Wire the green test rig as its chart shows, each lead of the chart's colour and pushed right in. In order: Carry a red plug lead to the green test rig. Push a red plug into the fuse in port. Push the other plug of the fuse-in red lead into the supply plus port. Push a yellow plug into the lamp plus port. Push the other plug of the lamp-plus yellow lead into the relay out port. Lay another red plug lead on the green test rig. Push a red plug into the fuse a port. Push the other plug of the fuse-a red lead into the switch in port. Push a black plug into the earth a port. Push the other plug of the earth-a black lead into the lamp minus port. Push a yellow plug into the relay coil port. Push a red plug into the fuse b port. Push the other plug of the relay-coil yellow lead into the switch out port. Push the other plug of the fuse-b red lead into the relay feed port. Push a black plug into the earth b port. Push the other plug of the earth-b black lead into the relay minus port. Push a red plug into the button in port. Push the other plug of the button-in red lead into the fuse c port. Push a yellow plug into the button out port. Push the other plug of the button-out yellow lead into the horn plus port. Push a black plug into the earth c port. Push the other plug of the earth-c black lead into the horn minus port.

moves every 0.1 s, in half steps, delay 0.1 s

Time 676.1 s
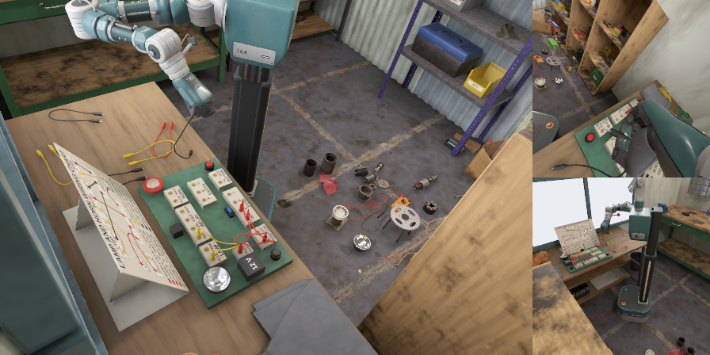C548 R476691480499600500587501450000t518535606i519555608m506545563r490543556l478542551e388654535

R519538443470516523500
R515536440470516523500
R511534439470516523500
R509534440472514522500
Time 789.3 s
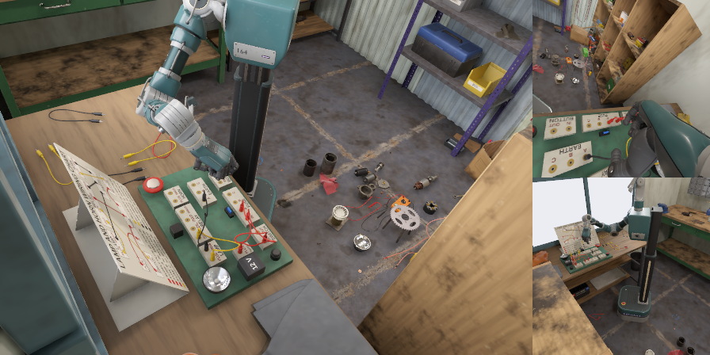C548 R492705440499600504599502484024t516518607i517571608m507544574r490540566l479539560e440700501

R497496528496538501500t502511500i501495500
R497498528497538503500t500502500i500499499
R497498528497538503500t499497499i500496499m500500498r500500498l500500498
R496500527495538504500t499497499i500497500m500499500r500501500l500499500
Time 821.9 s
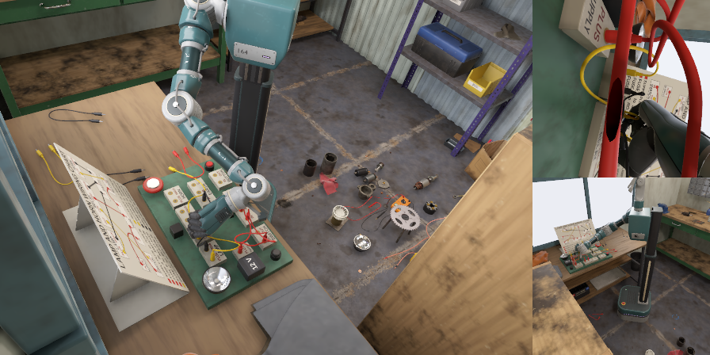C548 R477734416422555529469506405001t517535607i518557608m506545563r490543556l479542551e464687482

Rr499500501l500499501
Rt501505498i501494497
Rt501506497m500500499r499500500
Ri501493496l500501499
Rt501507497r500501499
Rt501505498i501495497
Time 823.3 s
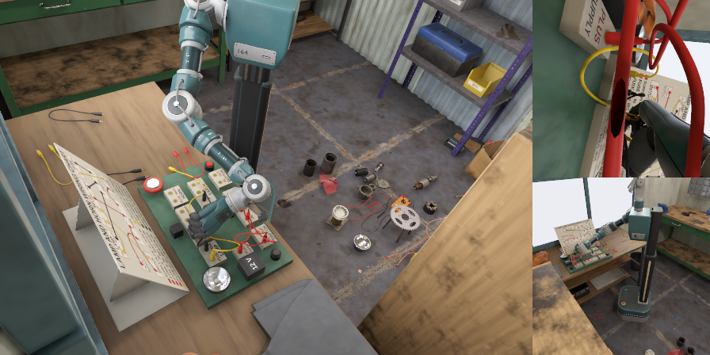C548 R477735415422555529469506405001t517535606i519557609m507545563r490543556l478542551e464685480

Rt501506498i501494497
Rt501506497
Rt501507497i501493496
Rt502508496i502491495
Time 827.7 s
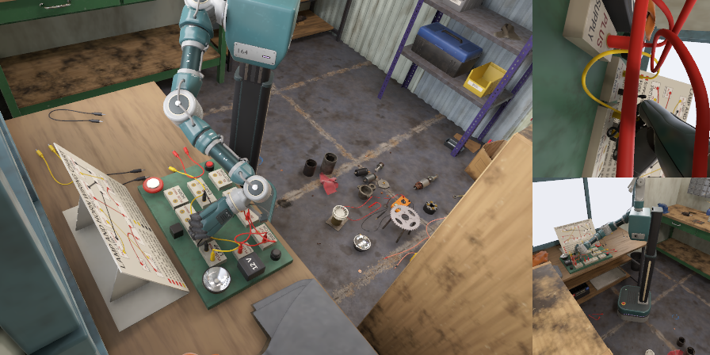C548 R478735415422556529469505405000t517535607i518557609m507545563r490543556l478542551e465685480

hold
hold
hold
hold
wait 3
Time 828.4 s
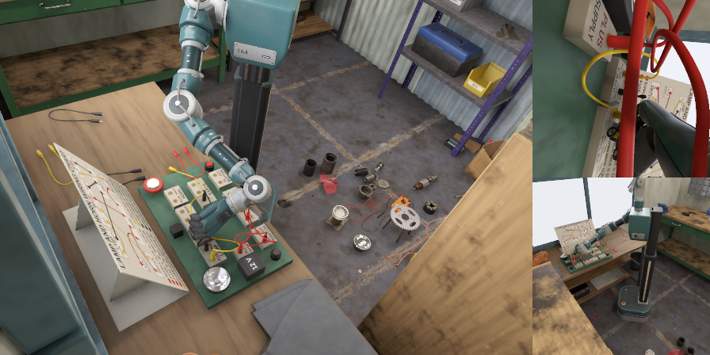C548 R478735415422556529469505405000t517535607i518557609m507545563r490543556l478542551e465685480

R501500504
R501498504t502508495i502493495m500500502r500499502l500499501
Rt501501498i500501498m500499507r500499504l501498505
R501498502t500495501i499506499m500499507r500498505l501498508
Rt500494502i499507500m500500507r500498507
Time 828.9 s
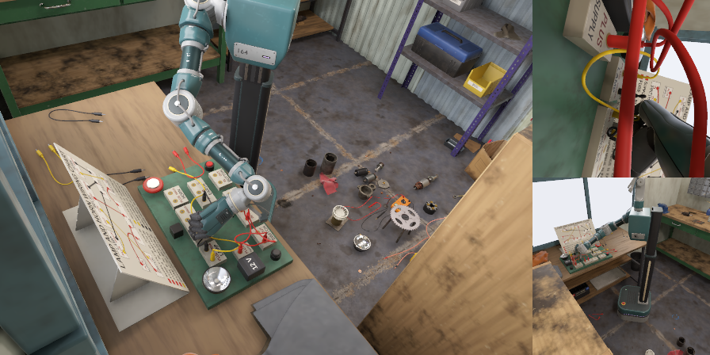C548 R478735415422556529469505405000t518535606i519557608m507544566r490542558l478540552e465685480

Rt500495501m499500507
Rt500498499m499500506r500499503l500500502
Rt500500499m500500505r500500502
Rm500500502
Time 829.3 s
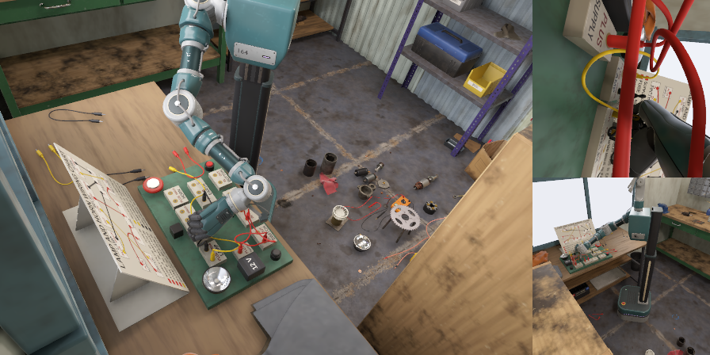C548 R477735415422556529469505405009t517530607i518564608m506543575r490540565l479539559e465685480

Rm500500499
R501498502i500499500
R499498503m500500498
hold
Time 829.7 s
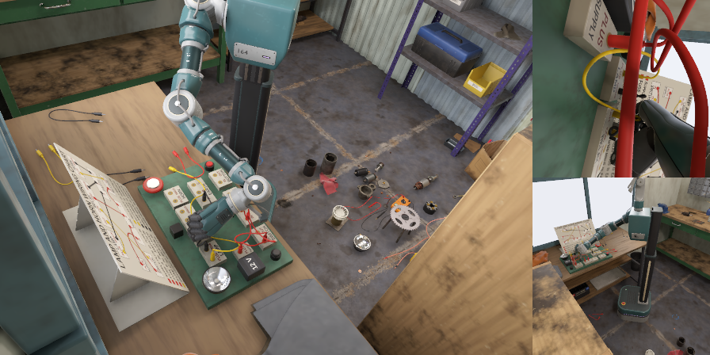C548 R477735415422556529469506405008t518530607i518564608m506543576r490540566l478539560e465685480

R501498502m500500499
hold
hold
R499498503496502499500
R495496504494504500500
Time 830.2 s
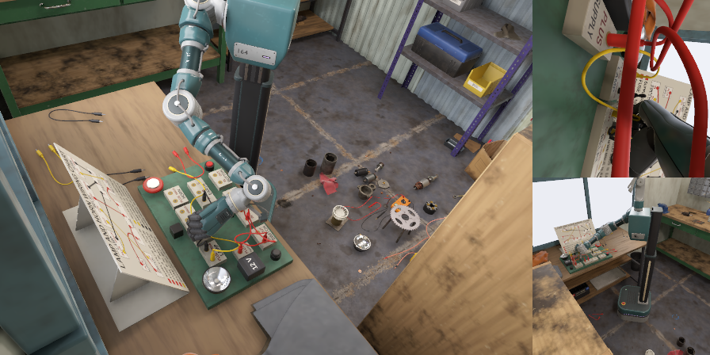C548 R477735415422555529469506405008t518530607i518563608m506543574r490540566l478539560e464685480

R493498504492506501500
R495498504492506501500
R497498503
hold
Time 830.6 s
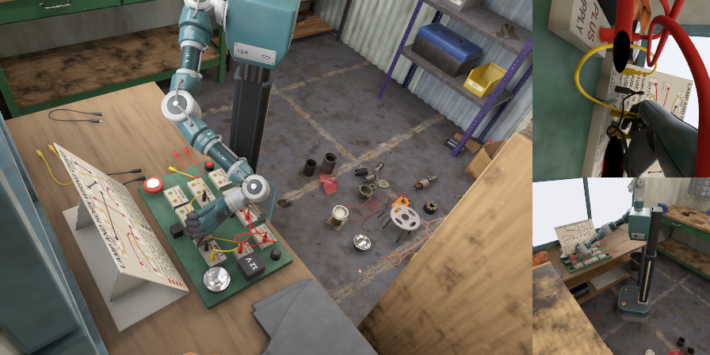C548 R476735416423557529465500406008t518530607i518563608m506543574r490540566l478539560e463686481

hold
hold
hold
Rt500505500i500495500
hold
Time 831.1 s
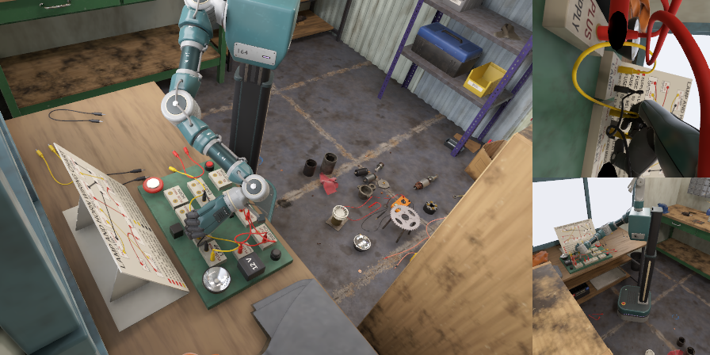C548 R476735416423557529465500406008t518530607i518563608m506543574r490540566l478539560e463686481

Ri500495500
Rt500498500i501494500
hold
Rt500501498i500497498
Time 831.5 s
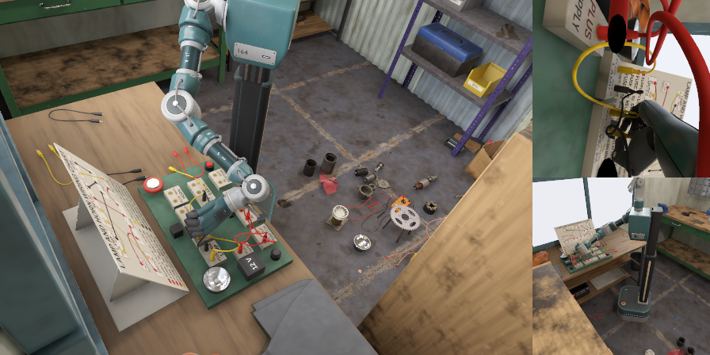C548 R476735416423557529465500406002t517533607i518558609m506543574r490540566l478539560e463686481

Rt501508496i501493495m500500498r500500498l501500498
Rt501513494i502490493m500500497r500500497
Rt501513494i502489493m500500497r500500497l501500497
Ri502489494m500500497r500500497
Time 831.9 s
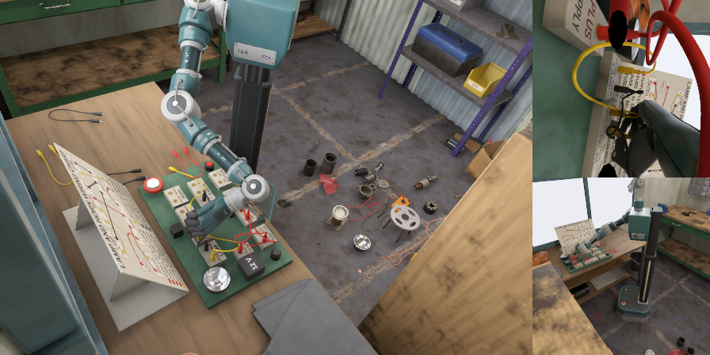C548 R476735416423557529465500406000t518534606i519555607m506544572r490540564l479539558e463686481

Rt501512494m500500497r500500497l500500497
Rt501512494i498488493m500500497r500500497
Rt501512494m500500497r500500497l500500498
Rt501512494i500487492m500500497r500501497l500501498
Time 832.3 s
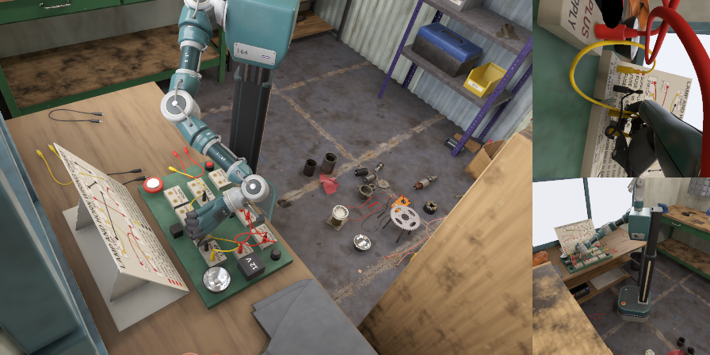C548 R476735416423557529465500406000t518535606i521556608m506544569r490540561l479539555e463686481

hold
Rm500500497r500501498l500501498
hold
hold
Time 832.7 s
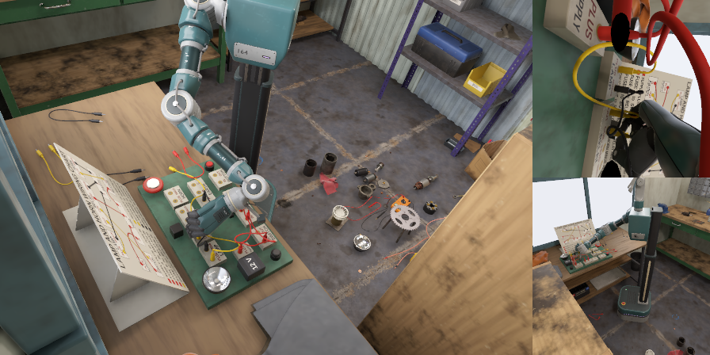C548 R476735416423557529465500406000t518535605i519556608m506544565r490541557l479541552e463686481

Rm500501498r500501499l500501499
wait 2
Rr499501499
hold
Rt502514493i503486491
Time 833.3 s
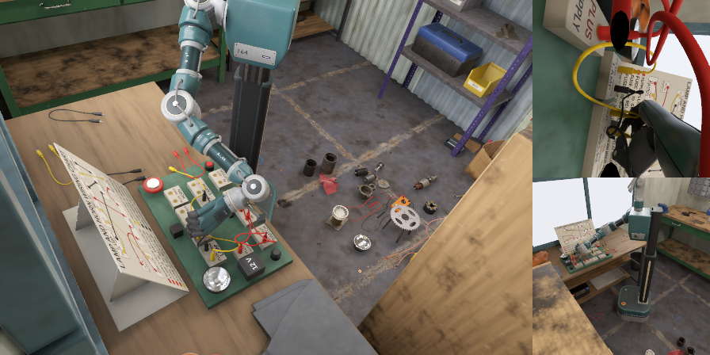C548 R476735416423557529465500406000t518535605i519556608m506545563r490542556l478542551e463686481

R501500504t502515492i503485490
R501502504
hold
hold
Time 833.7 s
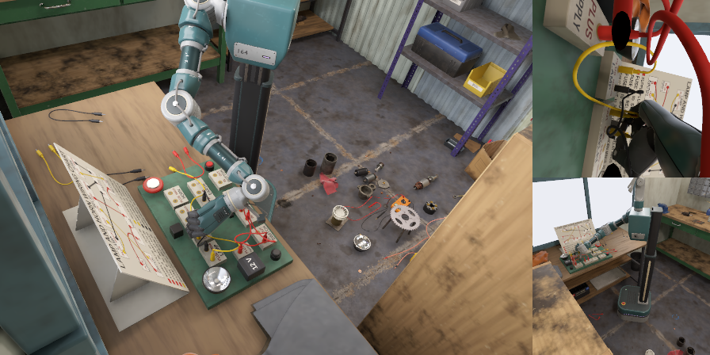C548 R476735416423557529465500406000t518536605i519556608m506545563r490543556l478542551e463686481

hold
hold
R501502502500500500500
hold
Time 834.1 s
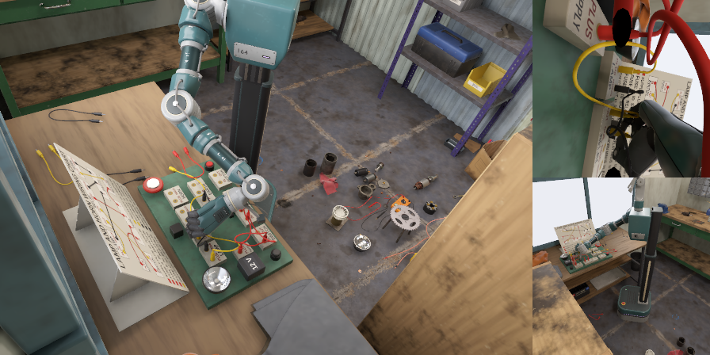C548 R476735416423557529465500406000t517536605i519556608m506545563r490543556l478542551e463686481

hold
hold
hold
hold
R503504503
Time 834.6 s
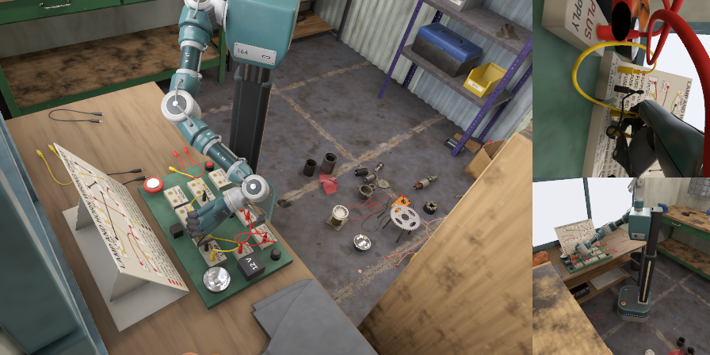C548 R476735416423557529465500406000t517536605i519556608m506545563r490543556l478542551e463686481

hold
R501504504
hold
hold
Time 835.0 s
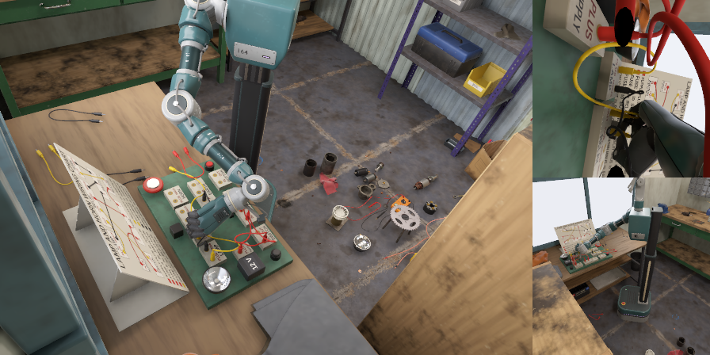C548 R476735416423557529465500406000t517536605i519556608m506545563r490543556l478542551e464686481

hold
hold
R501506504
R501508502
hold
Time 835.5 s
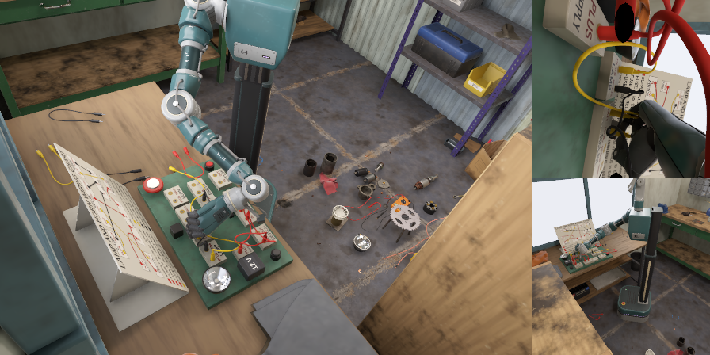C548 R476735416423557529465500406000t517536605i519556608m506545563r490543556l478542551e463686481

hold
hold
hold
hold
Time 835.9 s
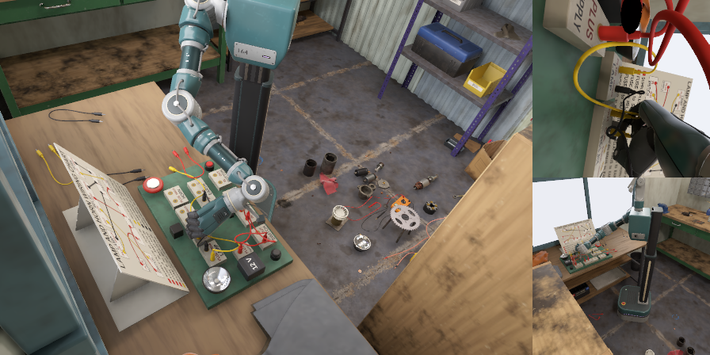C548 R476735416423557529465499406000t517536605i519556608m506545563r490543556l478542551e464686481

hold
R501508504
hold
R501510504
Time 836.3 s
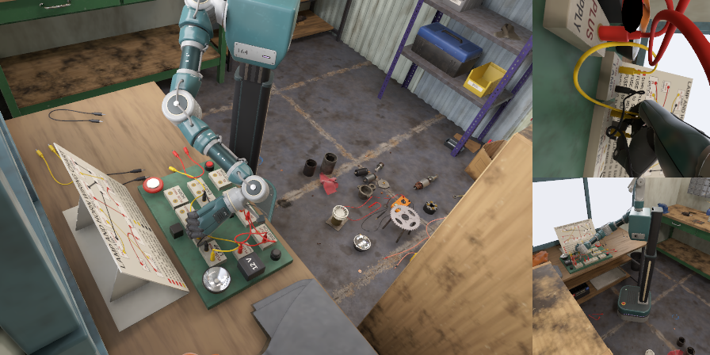C548 R476736416423557529465499406000t516536605i519556608m506545563r490543556l478542551e464686481

hold
hold
hold
hold
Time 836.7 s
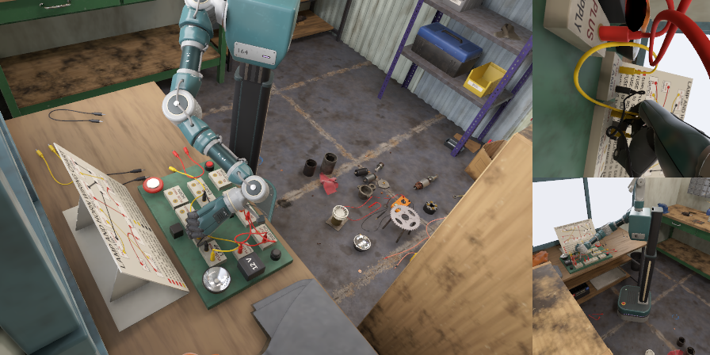C548 R476736416423558529465499406000t516536605i519556608m506545563r490543556l478542551e464686481

hold
R499510504
R499512504
hold
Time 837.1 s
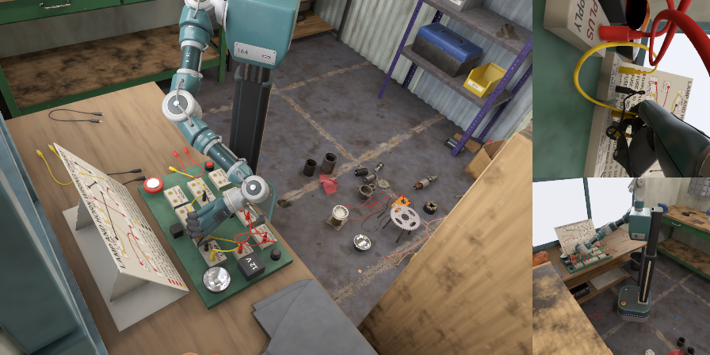C548 R476736416423558528465499406000t516536605i519556608m506545563r490543556l478542551e464686481

hold
hold
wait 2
R500514506
R500516506
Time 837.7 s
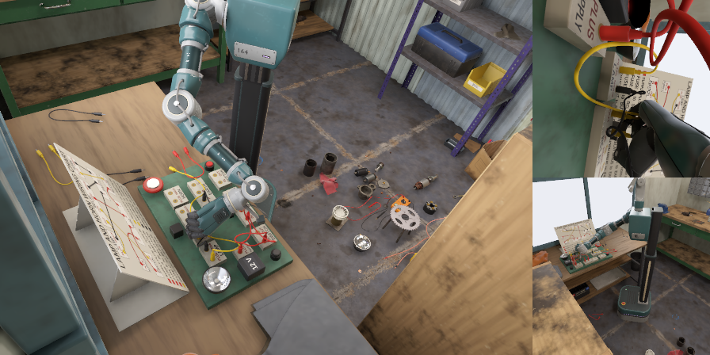C548 R476736416423558528465499406000t516536605i519556608m506545563r490543556l478542551e464686481

hold
hold
hold
hold
hold
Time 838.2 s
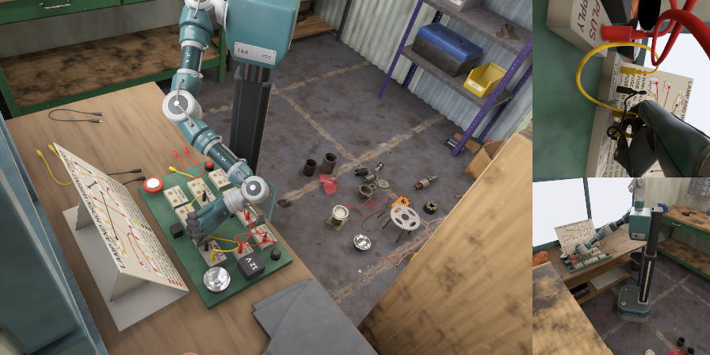C548 R476736416423558528465499406000t515536604i519556607m506545563r490543556l478542551e464686481

hold
R499516504
hold
R499516504
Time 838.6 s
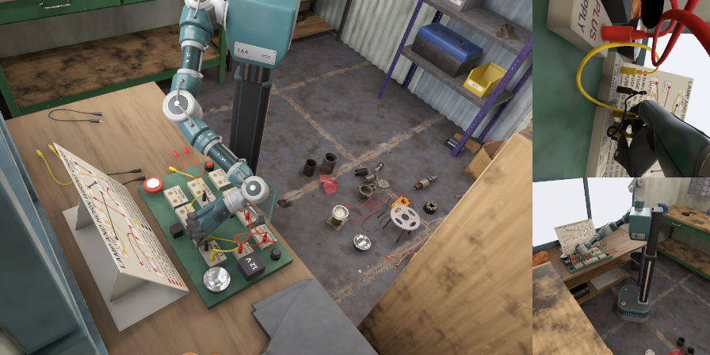C548 R476736416423558528465499406000t515536604i519556607m506545563r490543556l478542551e464686481

R499516504
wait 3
R500516506
R500518506
R500520506
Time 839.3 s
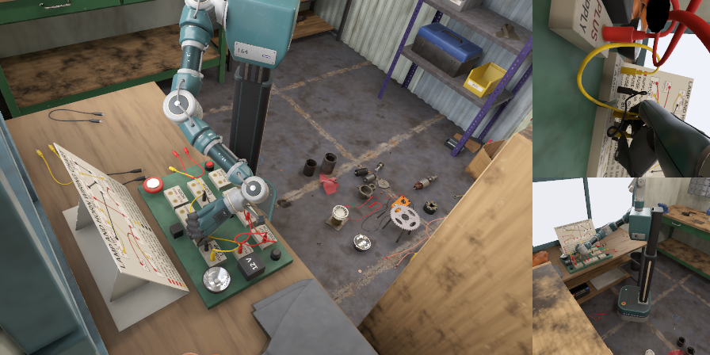C548 R476737416423558528465499406000t514536604i519556607m506545563r490543556l478542551e464687481

hold
hold
hold
hold
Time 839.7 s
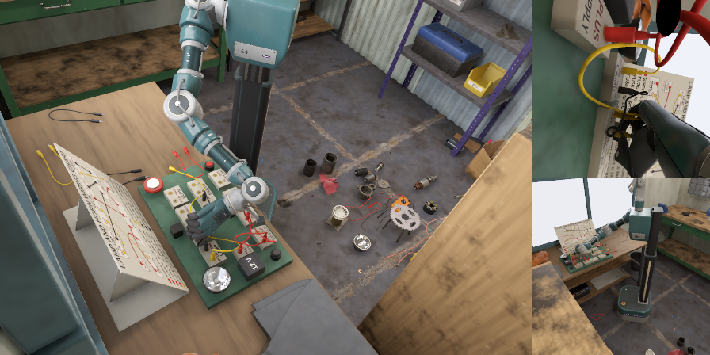C548 R476737416423558528465499406000t514536604i519556607m506545563r490543556l478542551e465687481

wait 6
R502514506
R502512506
R503510508
R503510508
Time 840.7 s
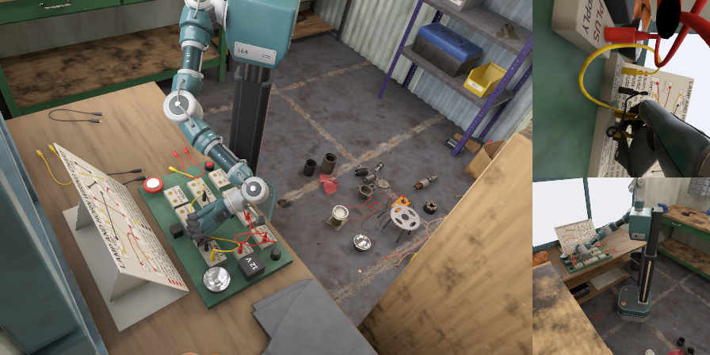C548 R476737416424558528465499406000t514536604i519556607m506545563r490543556l478542551e465687481

R503510508
hold
hold
hold
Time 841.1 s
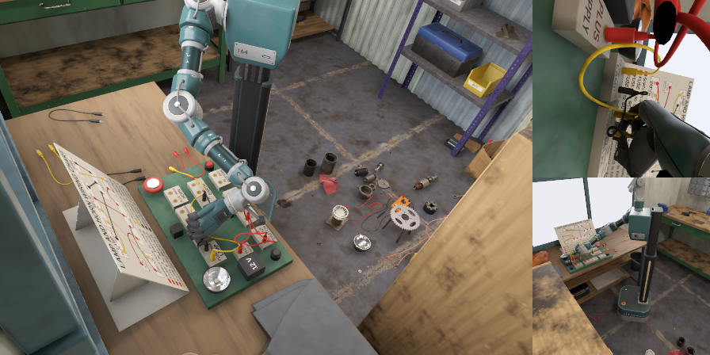C548 R476737416423558528465499406000t515536604i519556608m506545563r490543556l478542551e464687481

hold
hold
hold
hold
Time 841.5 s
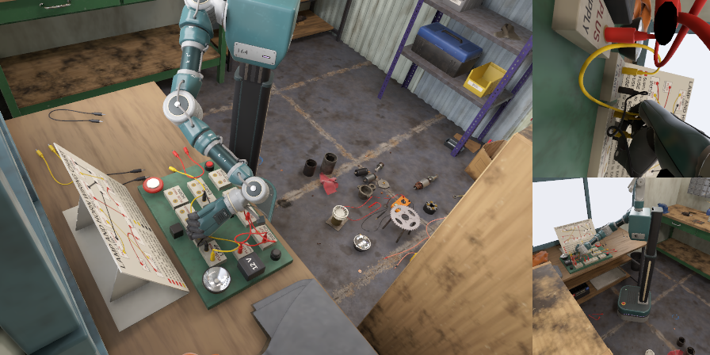C548 R476737416423558528465499406000t515536604i519556608m506545563r490543556l478542551e464687481

hold
hold
hold
hold
R502512506
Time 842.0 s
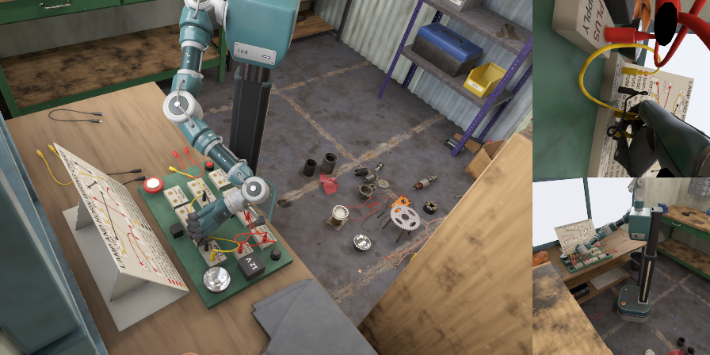C548 R476737416423558528465499406000t515536604i519556608m506545563r490543556l478542551e464687481

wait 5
R503514508
R503516508
hold
R502512506
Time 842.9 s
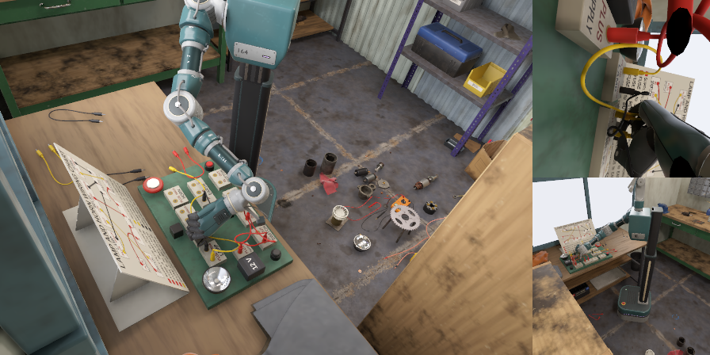C548 R476738416423558528465499406000t515536604i519556608m506545563r490543556l478542551e465687482

hold
hold
hold
hold
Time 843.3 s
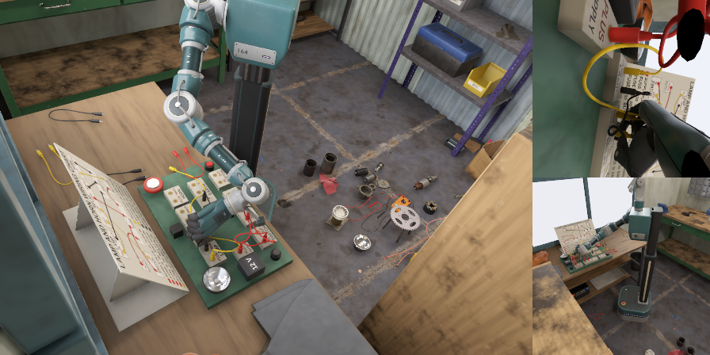C548 R476738416423558528465499406000t515536604i519556608m506545563r490543556l478542551e465687482

hold
R502512506
R501514504
hold
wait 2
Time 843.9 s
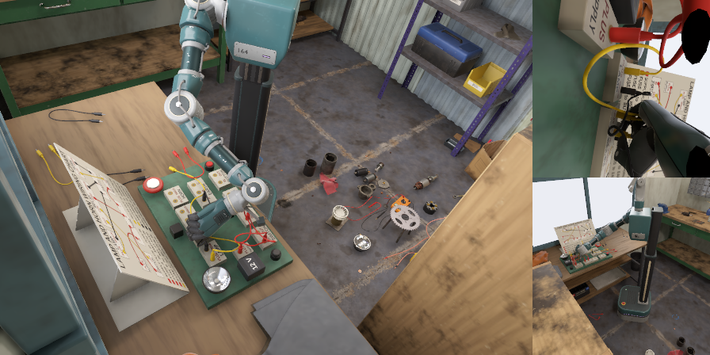C548 R476738416423558528465499406000t515536604i519556608m506545563r490543556l478542551e465687482

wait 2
R502510506
R502506506
R501504504
R501502504
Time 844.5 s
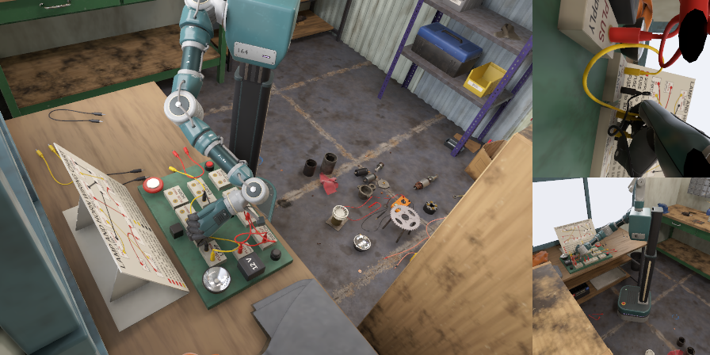C548 R476738416423558528465499406000t515536604i519556608m506545563r490543556l478542551e465687482

R502500506
R502498506
R501496504
R501494504
